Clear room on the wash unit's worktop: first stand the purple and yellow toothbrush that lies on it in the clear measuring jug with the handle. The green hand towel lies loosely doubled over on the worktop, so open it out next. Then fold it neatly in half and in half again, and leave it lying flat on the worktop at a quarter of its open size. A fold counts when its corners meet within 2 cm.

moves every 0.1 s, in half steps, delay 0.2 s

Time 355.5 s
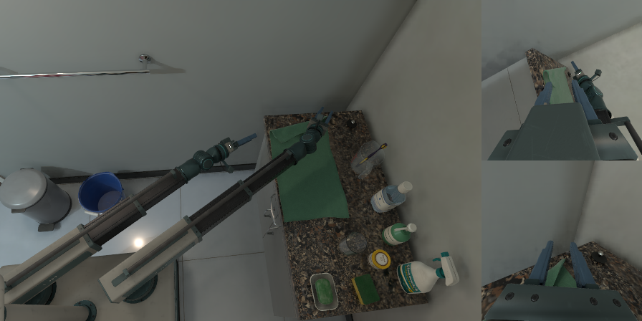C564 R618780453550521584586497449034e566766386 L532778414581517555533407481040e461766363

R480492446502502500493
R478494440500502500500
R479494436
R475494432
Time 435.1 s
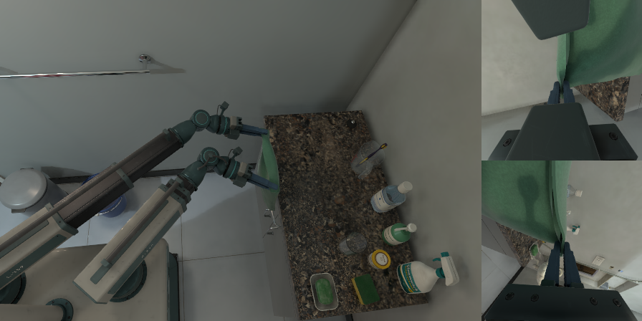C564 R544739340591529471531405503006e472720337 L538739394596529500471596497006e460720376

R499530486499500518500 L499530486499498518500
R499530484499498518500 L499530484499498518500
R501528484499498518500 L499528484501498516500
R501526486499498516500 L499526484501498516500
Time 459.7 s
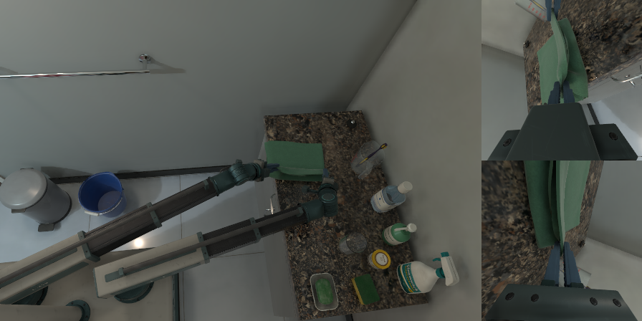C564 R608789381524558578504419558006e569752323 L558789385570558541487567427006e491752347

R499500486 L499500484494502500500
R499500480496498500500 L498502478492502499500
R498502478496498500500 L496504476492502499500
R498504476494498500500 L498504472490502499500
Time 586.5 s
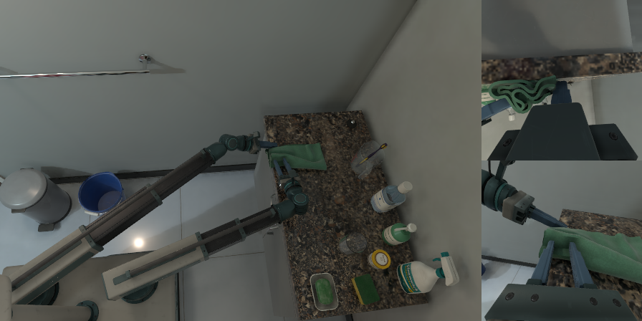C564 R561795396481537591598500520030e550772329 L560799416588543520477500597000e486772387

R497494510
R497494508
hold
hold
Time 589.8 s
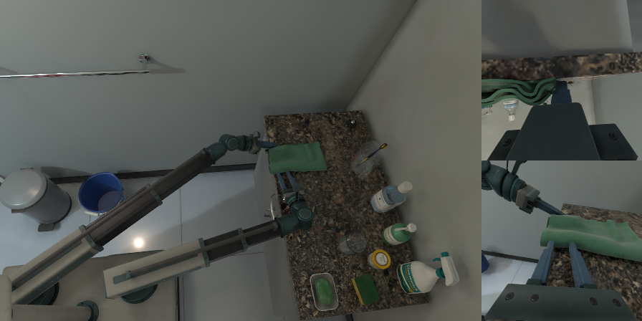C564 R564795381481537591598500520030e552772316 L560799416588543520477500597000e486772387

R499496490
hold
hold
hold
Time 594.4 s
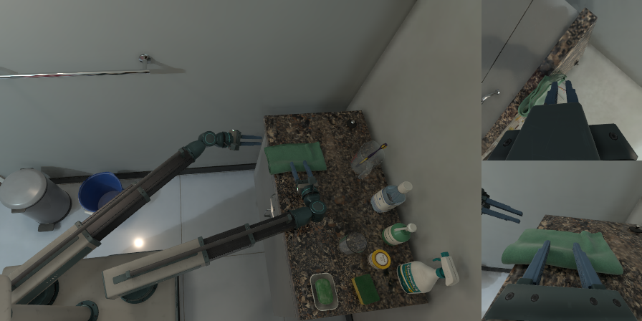C564 R581789392487528595599500513046e564771323 L542791417593531519509431571015e465771388

R506508504494502500500 L496496494522510504500
R502512500492502499500 L496496496522510504500
R498514498490500499500 L496496496522510504500
R496514498490500497497 L496496496522510504500
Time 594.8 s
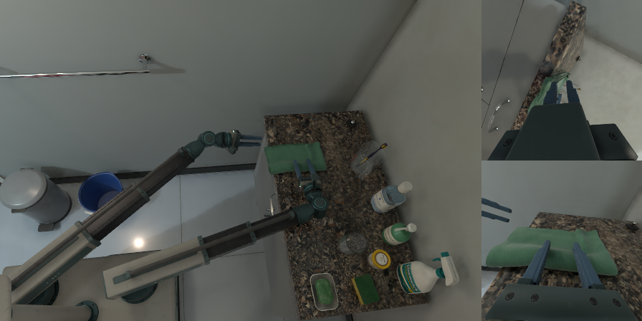C564 R584792394490531594599500511051e567771326 L541791416594531517516419557018e464771388

R496514498492500497500 L498496496522510504500
R498510498492500499496 L498496496520510503503
L498496496518508503500
R498498500 L498494496518508501504
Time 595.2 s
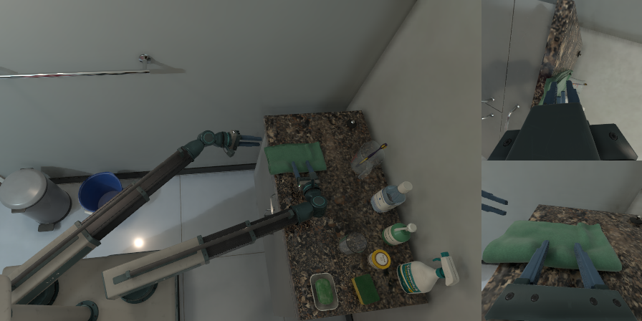C564 R584796394490538592599500511051e566771327 L541791416594531515523412541018e464771388

L498494494518508501500
L496496496516508503500
R498496498 L498496496514508503500
R494496498 L498496496514506501500
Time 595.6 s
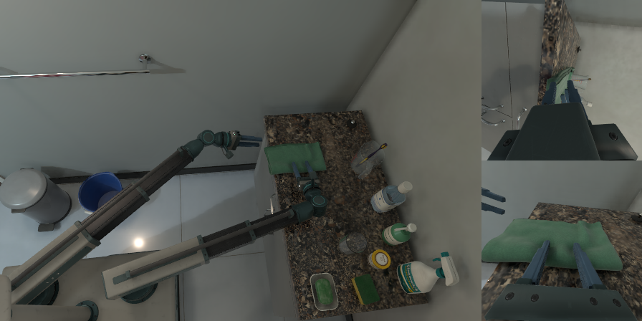C564 R584796394490539592599500511047e567771328 L541791415594531513526407527022e464771389

R492496497 L498496496514506501500
R492496497 L498496496512506501505
R492496499 L498496496512506501500
R490496499 L498496496510504501500
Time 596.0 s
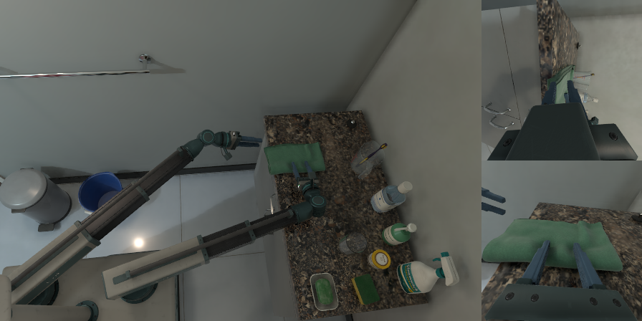C564 R583796394490539592599500511047e566771327 L541791414594531512529406516022e464771389

R490496499 L498496498510504501500
R490496497 L498496498508504501505
R490496497 L498496498508504501497
R490496499 L498496496506504500500
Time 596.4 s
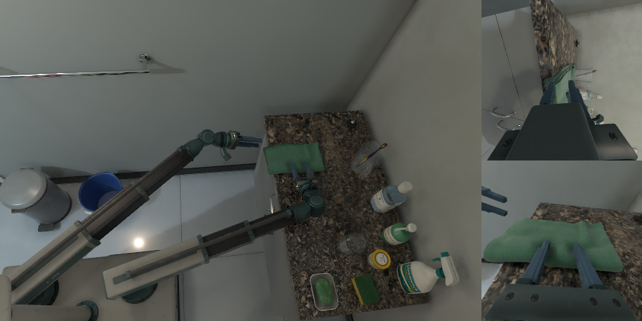C564 R582796394490539591599500511047e564771327 L541791414595531511530405507027e463771389

hold
hold
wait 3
L500498494500500500504
L503500488500500502500
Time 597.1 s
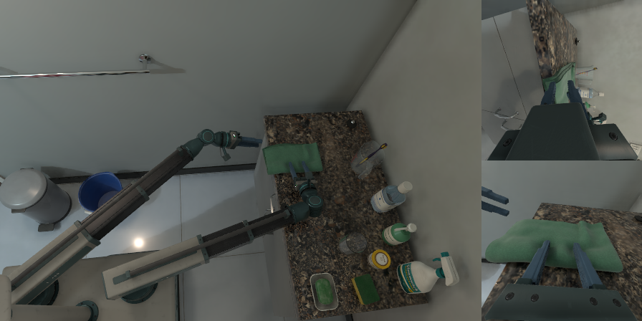C564 R580796394490539591599500511047e563771327 L541791414595531510531405504024e463771389

L505502484
L505504484500500504500
L505504484
L507504484500500504500
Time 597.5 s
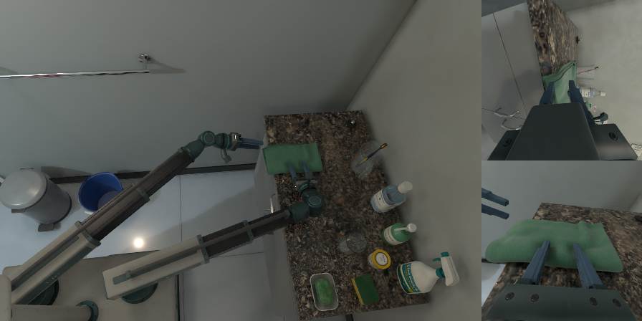C564 R580796394490539591599500511047e563771327 L542792411594532510532405504028e464771388

L509506489500500504500
L511506493500500504500
L510506497500500506500
L510508499500500506500
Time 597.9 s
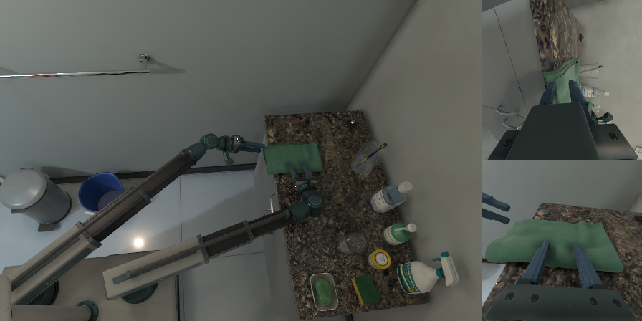C564 R580796394490539591599500511047e563771327 L544794409593535510535406504028e466771385

L510508501500500506500
L510506501500500506500
L508504499
L508502499500500502500
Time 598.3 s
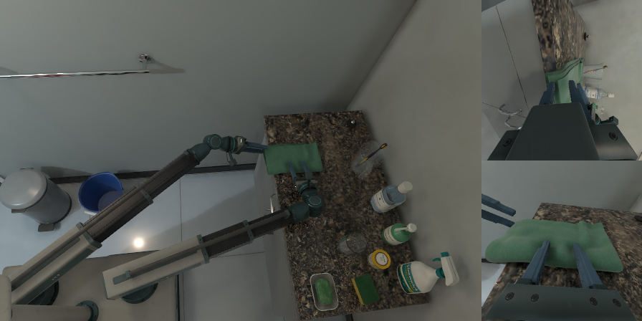C564 R580796394490539591599500511047e563771327 L546796409591539510539408505028e470771386

L508500499500500502500
L506498498
L504498498
L502496498
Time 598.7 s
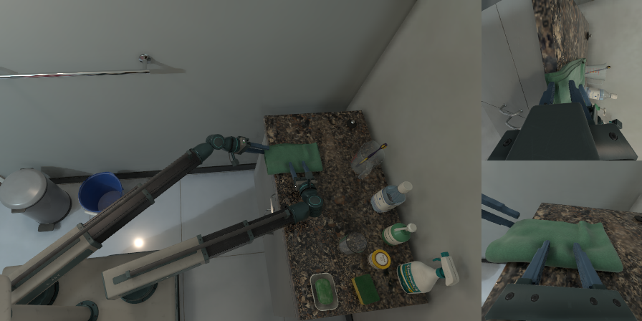C564 R580796394490539591599500511047e563771327 L548798409591541509541409505028e472771386

hold
hold
L500496498
L502496498500500500503
L502496500
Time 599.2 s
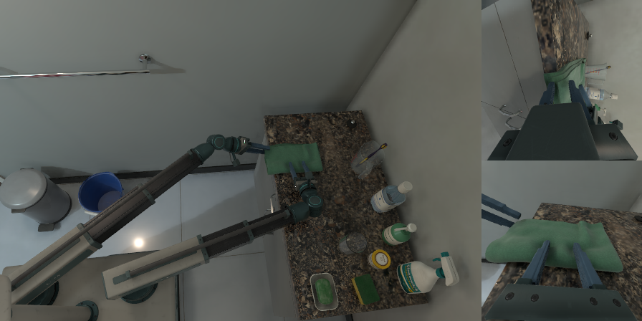C564 R580796394490539591599500511047e563771327 L549798409591541509541409505028e473771386

L502496500500500500496
L502498500
L504498500500500500494
L502496500500500500504
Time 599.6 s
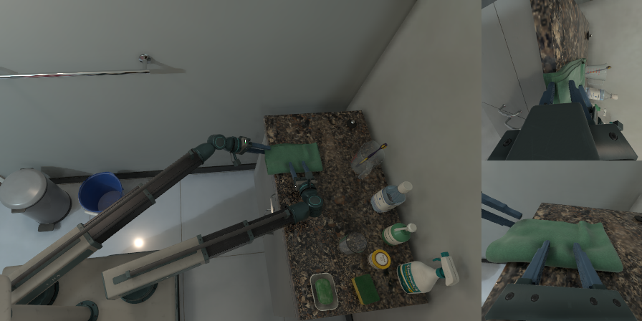C564 R580796394490539591599500511047e563771327 L550798409590542509541409505028e474771386

L500496500500500500490
hold
L498498500500500500495
L498498500500500502493
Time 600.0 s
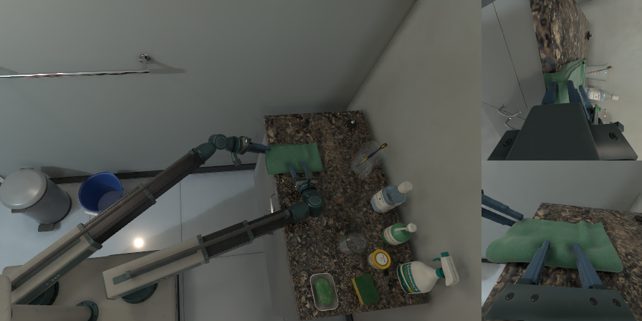C564 R580796394490539591599500511047e563771327 L550798409590542509542409505022e475771386

L498498498500500502497
L498498498
L498498498500500500497
L498498500
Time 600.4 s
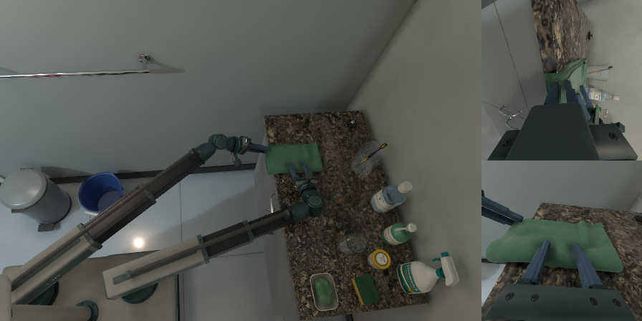C564 R580796394490539591599500511047e563771327 L550799409590543509542410505014e475771386

hold
L498498500502500500500
hold
L498496498500500500500
L498496498500500500505
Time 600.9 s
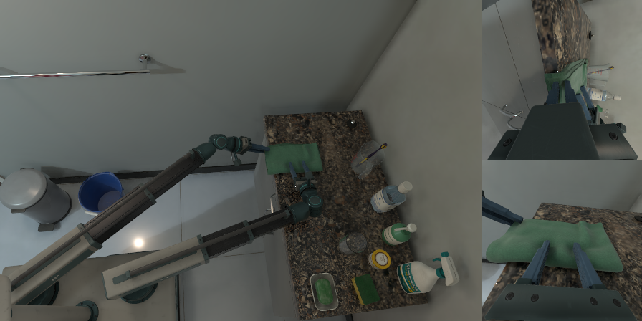C564 R580796394490539591599500511047e563771327 L550799409590543510543410504011e475771386

L498496500500500500497
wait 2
L498496498500500500497
L498496498500500500497
hold
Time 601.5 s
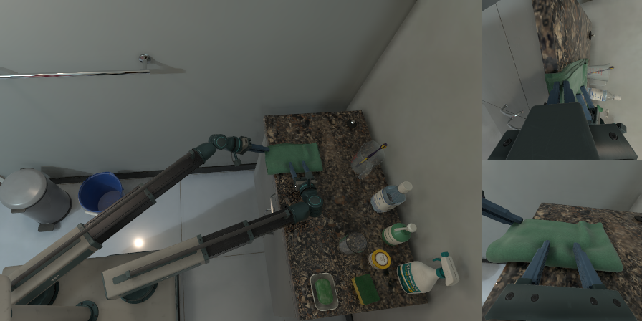C564 R580796394490539591599500511047e563771327 L550799409590543509543410505007e475771386

hold
hold
hold
hold
hold
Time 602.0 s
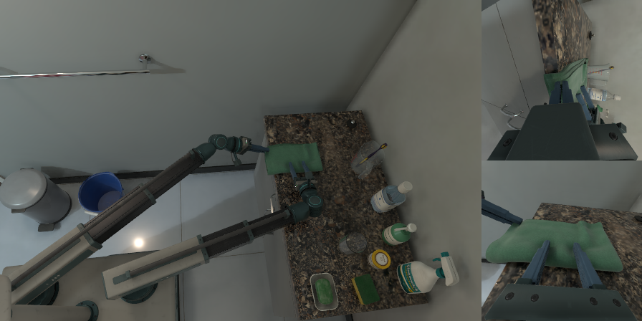C564 R580796394490539591599500511047e563771327 L550799409590544509543410505003e475771386

L498496500500500500508
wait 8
L498492498500500498500
L498490500
L498490500500500498500
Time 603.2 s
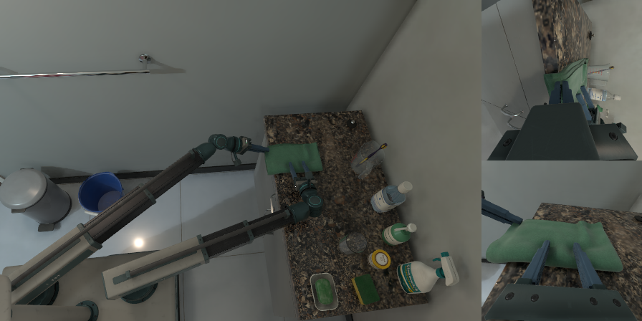C564 R580796394490539591599500511047e563771327 L550799409590544509543410505003e475771386

L498490498500500496500
L496488498
L496490498500500496500
L496490500
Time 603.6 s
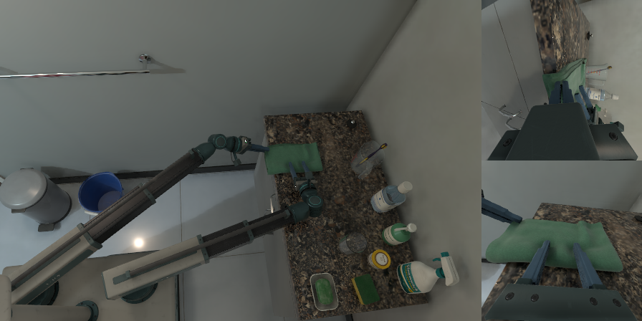C564 R580796394490539591599500511047e563771327 L550798409590542509541409505003e474771386

L494490500500500496500
L494490500
L494492500
L492492499502500498500
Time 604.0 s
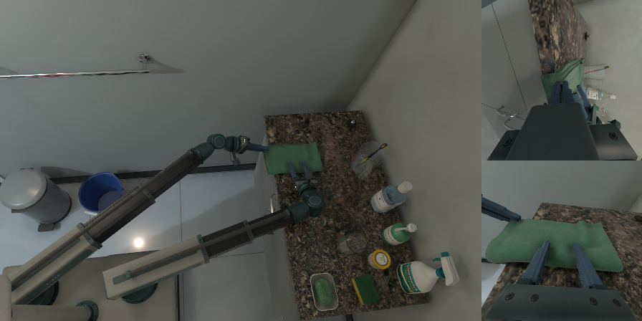C564 R580796394490539591599500511047e563771327 L549797409591540509539408505003e473771386

L492492499
L492492499500500498500
L492494499
L492494499
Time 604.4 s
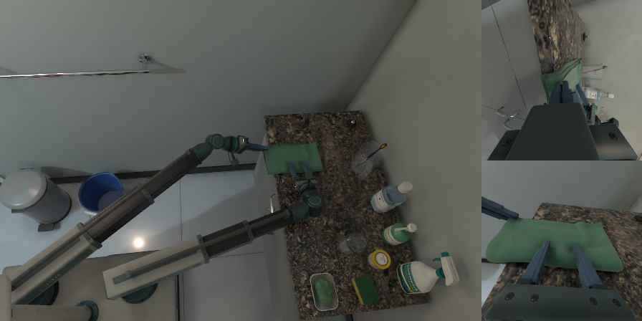C564 R580796394490539591599500511047e563771327 L548796409592538510538408504003e472771386

hold
L496496500
hold
hold
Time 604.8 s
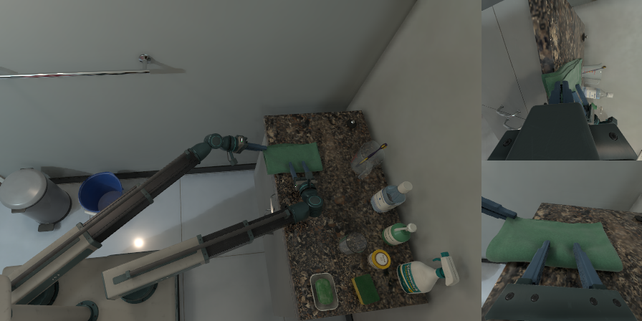C564 R580796394490539591599500511047e563771327 L547796409592538510538407504003e471771386

hold
L498496500500500500515
L498494500500500500505
L498494500500500500508
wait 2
L498496498
hold
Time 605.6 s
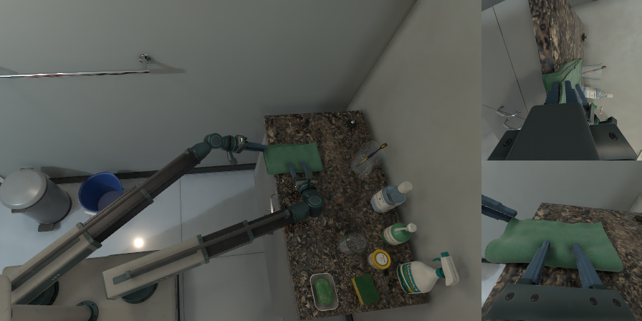C564 R580796394490539591599500511047e563771327 L547795410592538510538407504018e470771386

hold
hold
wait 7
L492494497500500498505
L488494497
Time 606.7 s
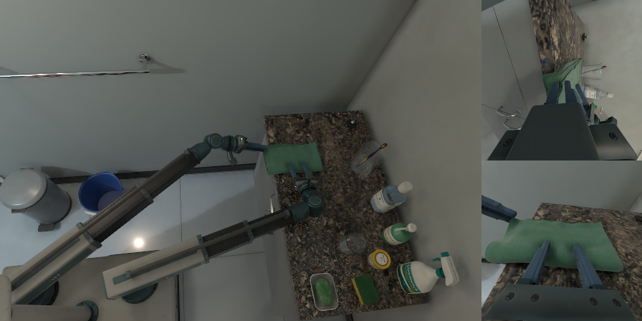C564 R580796394490539591599500511047e563771327 L547796409592538510538407504011e470771386

L484494499500500498503
L482492499
L482492499
L486492499500498498500
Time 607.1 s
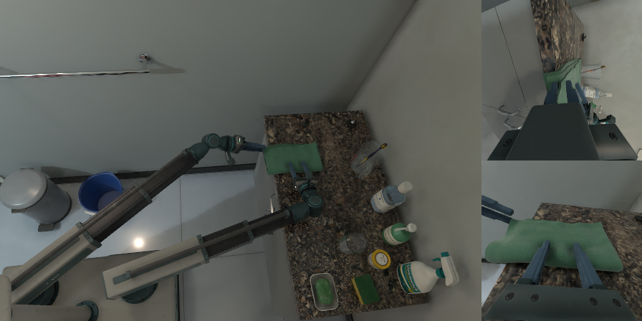C564 R580796394490539591599500511047e563771327 L544795409592537510537407504016e468771386

L488490501498498498500
L488490503494496496500
L488490505490494495500
L490490505488494495500
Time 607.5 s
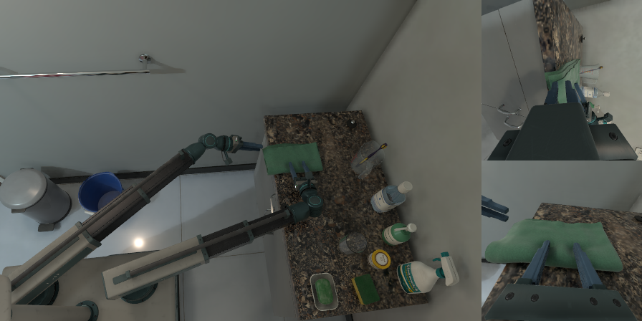C564 R580796394490539591599500511047e563771327 L541794410593535510535407506014e465771386

L489490507486492495500
L489490509484490495500
L491490507486492495500
hold
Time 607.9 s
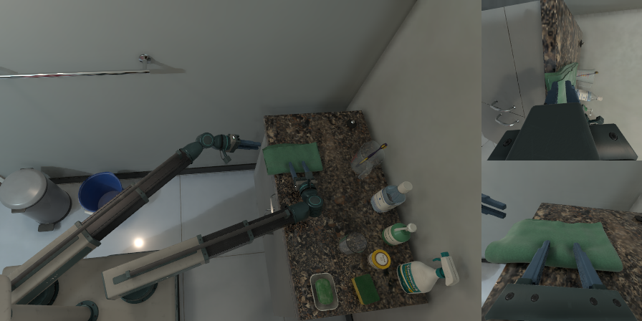C564 R580796394490539591599500511047e563771327 L539793411593533512531407517014e463771386

L498496502
hold
hold
R502496498 L502496498494496500503
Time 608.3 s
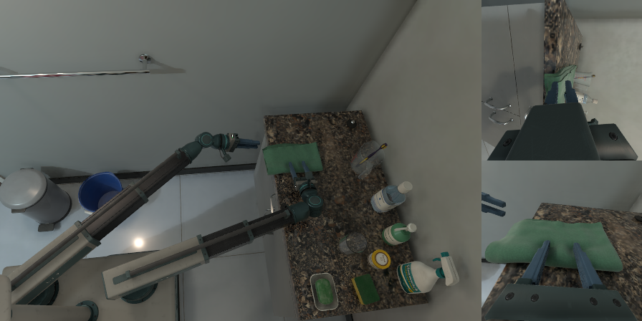C564 R580796394490539591599500511047e563771327 L539792412594533513529407522014e462771386

R506496498 L504496498486494497500
R508496501 L506496500482492497500
R508496501 L506496500478492496497
R510496501 L506496498476490496500
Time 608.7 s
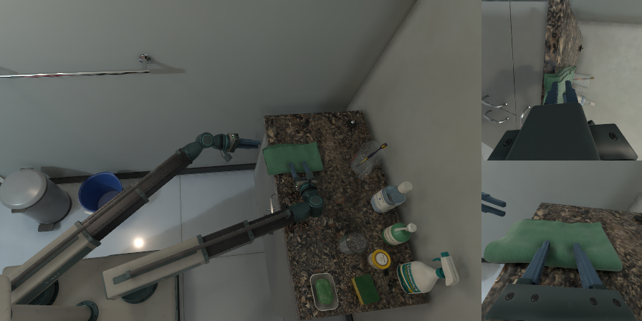C564 R581796394490539591599500511047e564771327 L539792412594533514528408529014e463771386

R512496501 L506496500474488496493
R512496501 L508496501472488496500
R512496501 L508496501472488494500
R514496499 L508496501470488494500
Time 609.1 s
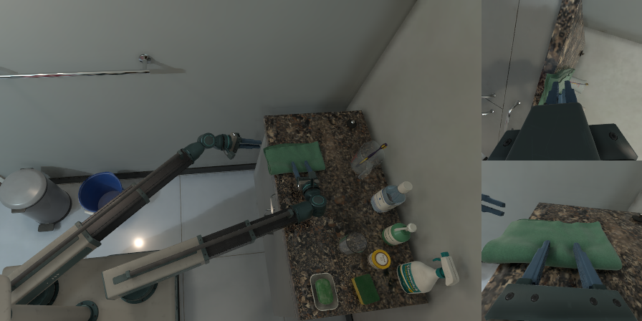C564 R584796394490539591599500511047e566771328 L541792413593533515522415548010e464771386

R514496499 L510496501468488494500
R514496501 L510496501468486494500
R514496501 L510496501468486494500
R514496499 L510496501468486494503
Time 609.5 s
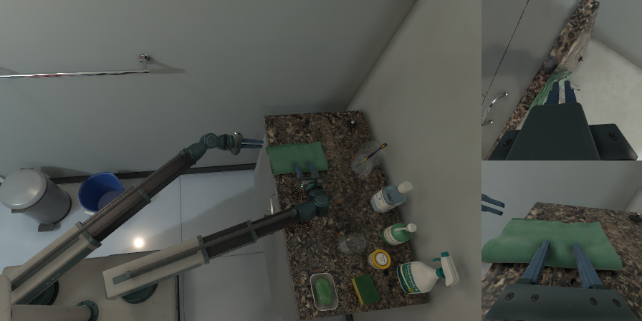C564 R587796395490539591599500511047e569771328 L544792413593533516513428569010e466771386

R514496499 L510496503468486494497
R514496501 L510494501468486494500
R512496503 L510494501468486494496
R512496501 L508496501470488494500
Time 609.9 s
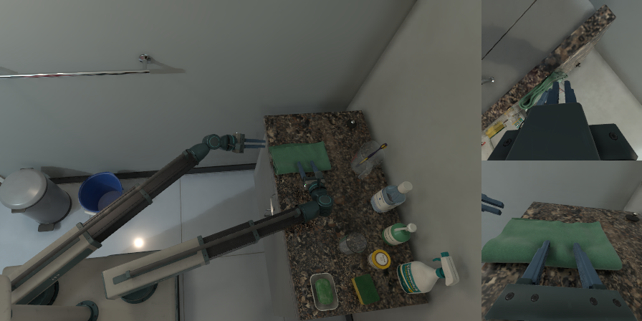C564 R590796395490539591599500511047e572771328 L546792414593533518502447585012e469771385

R512496501 L508496503470488494500
R512496501 L508496503472488494500
R512496499 L508496501474488494495
R510496499 L506494498476490494500
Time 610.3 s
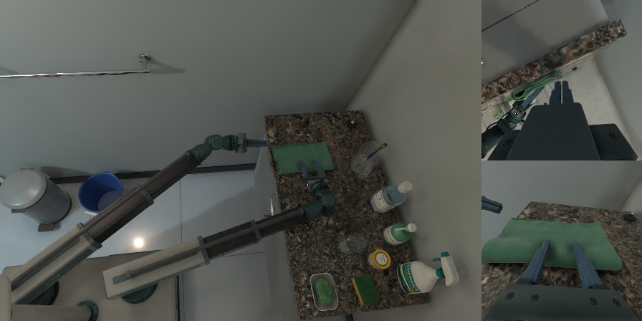C564 R593796395490539591599500511047e575771329 L548792415592533520491469594003e471771385

R508496499 L506494498478492494500
R506496500 L506496500482492495500
R506496500 L504496500484492497500
L502496498
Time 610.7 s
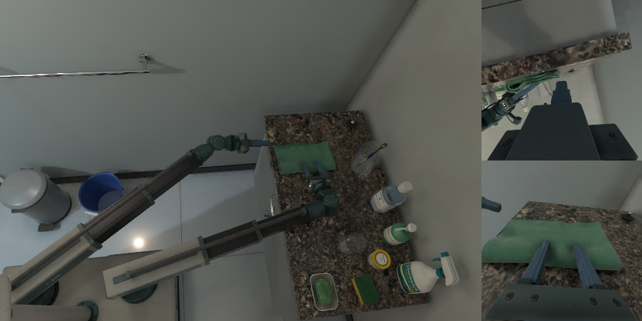C564 R596796395490539591599500511047e578771329 L550792415592532521483486598000e473771385

hold
L498496500500500500500
hold
hold
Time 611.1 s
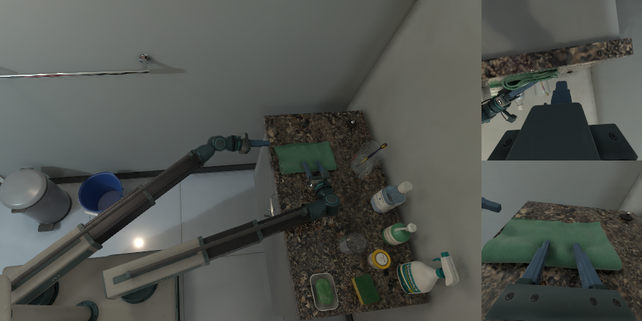C564 R596796395490539591599500511047e579771329 L551792415592533522480492598000e474771384

R498488498504500500500
R498480498508500501500
R498476498510500501500
R498474498510500501500 L498494498
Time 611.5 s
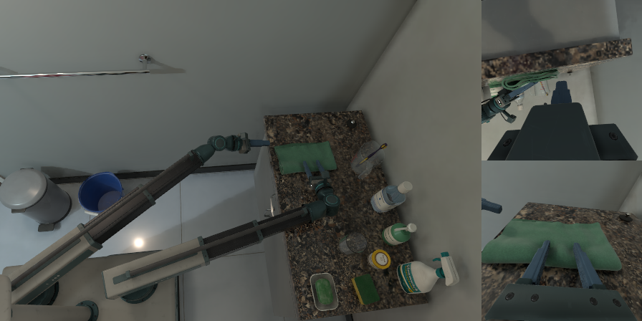C564 R596795395490537592599500511047e579771329 L551792415592533522480492598000e474771385

R498474498510500501500
R496476498508500501500
R490480495506500500500
R482484495506500500500
